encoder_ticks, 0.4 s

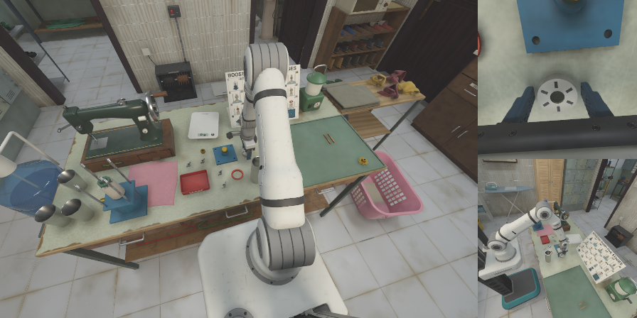R joints 10 52 106 0 22 -99, 567 -92 16, 0 0 -100, 100 -4 0, 66. Torso joints 580. Base. Camera -6 128 801, 56 -17 -81, -30 -96 0
2165,2639,3250,2052,2302,926,66,580,0,0,2048

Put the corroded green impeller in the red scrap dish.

2166,2614,3258,2051,2319,926,34,580,0,0,2048
